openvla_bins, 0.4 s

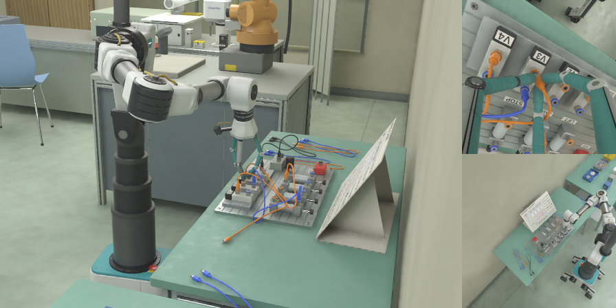R 44 65 1806, 3 87 50, 32 -48 82, 9, tips 0 -11 199, 9 5 199, -10 5 199. Base. Camera 787, 3 -93 -36

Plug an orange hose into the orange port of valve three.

128 128 128 107 125 133 0 128 128 128 128 128 128 129 127 128 128 128 128
